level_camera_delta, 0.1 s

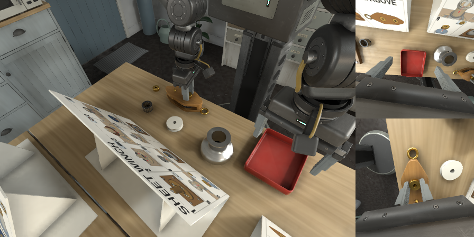R -1 488 507, 0 100 0, -47 0 -88, 27. L 187 353 197, 0 100 0, -69 0 73, 110. Base. Camera 546, -6 78 63, 100 8 0

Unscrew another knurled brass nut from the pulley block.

R499500500500445500473 L500500500 B500500500
